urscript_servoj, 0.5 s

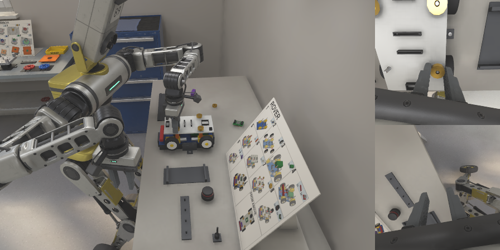R joints 143 81 -123 119 -74 104 119, 329 -360 184, 0 -1 -100, -99 -14 0, 32. L joints 95 20 -87 111 97 -93 -83, 347 16 107, -1 0 -100, 10 -100 0, 23. Torso joints 371. Base. Camera 665 -789 753, -26 76 -59, 95 30 -3
servoj([2.5040, 1.4131, -2.1475, 2.0750, -1.2900, 1.8127, 2.0855]) # right
rq_move(180) # right
servoj([1.6625, 0.3445, -1.5230, 1.9378, 1.6854, -1.6146, -1.4480]) # left
rq_move(201) # left
set_torso([0.371])
set_base([0.000, 0.000, 0.0000])

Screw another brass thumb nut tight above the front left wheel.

servoj([2.5052, 1.4117, -2.1462, 2.0726, -1.2878, 1.8147, 2.0849]) # right
servoj([1.6313, 0.3377, -1.4877, 1.9335, 1.6622, -1.6531, -2.6289]) # left
rq_move(255) # left
set_torso([0.369])
set_base([0.000, 0.000, 0.0002])
